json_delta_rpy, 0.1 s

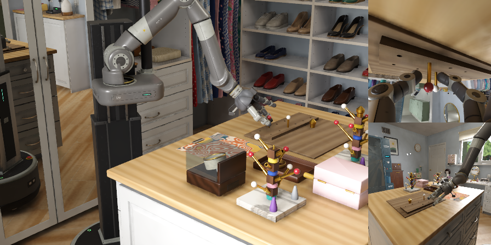R 314 603 56, 45 62 -64, -81 58 0, 28, tips 0 -27 176, 30 125 157, 0 24 178, -30 125 157. Base. Camera 2212 -432 823, -89 30 -34, 33 95 -2

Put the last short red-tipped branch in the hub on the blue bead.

{"arm": {"position": {"x": 0.4, "y": -0.6, "z": -0.3}, "thumb": {"thumb_x": 0.0, "thumb_y": 1.4, "thumb_z": 0.1}, "middle": {"middle_x": 0.0, "middle_y": -2.3, "middle_z": 0.2}}}
